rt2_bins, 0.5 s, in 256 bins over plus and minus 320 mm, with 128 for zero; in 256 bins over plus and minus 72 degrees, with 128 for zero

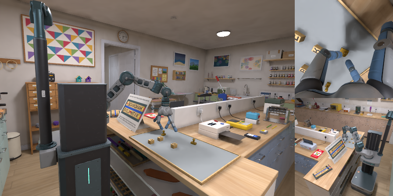R -174 -547 72, 0 0 -100, -8 -100 0, 20, tips 0 -19 158, 124 0 138, 0 20 158, -124 0 138. Base. Camera -937 173 417, 80 -59 -13, -59 -81 3

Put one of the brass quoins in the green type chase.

0 129 128 120 128 129 129 223 128 128 128 128 128 128 128 128 128 128 128 128 128 128 128
